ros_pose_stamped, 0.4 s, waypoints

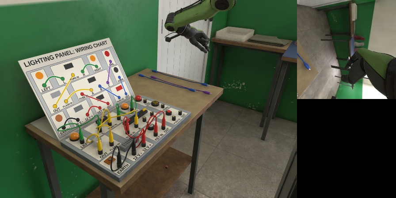R 179 -608 1012, -64 45 -62, -57 -82 0, 11, tips 15 28 125, 15 65 126, 6 43 75, -10 40 66. Camera 473 528 1332, -1 -88 -47, -100 0 1
pose: {position: {x: 0.1788, y: -0.6083, z: 1.0116}, orientation: {x: -0.859, y: 0.269, z: 0.414, w: 0.132}}
gripper: {position: 0.0111}
thumb: {thumb_x: 0.0149, thumb_y: 0.0282, thumb_z: 0.1246}
index: {index_x: 0.0154, index_y: 0.0654, index_z: 0.1257}
middle: {middle_x: 0.0060, middle_y: 0.0431, middle_z: 0.0746}
ring: {ring_x: -0.0102, ring_y: 0.0401, ring_z: 0.0662}

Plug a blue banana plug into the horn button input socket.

pose: {position: {x: 0.1732, y: -0.6001, z: 0.9137}, orientation: {x: -0.847, y: 0.281, z: 0.426, w: 0.147}}
gripper: {position: 0.0115}
thumb: {thumb_x: 0.0148, thumb_y: 0.0277, thumb_z: 0.1246}
index: {index_x: 0.0153, index_y: 0.0652, index_z: 0.1256}
middle: {middle_x: 0.0059, middle_y: 0.0432, middle_z: 0.0748}
ring: {ring_x: -0.0102, ring_y: 0.0401, ring_z: 0.0657}
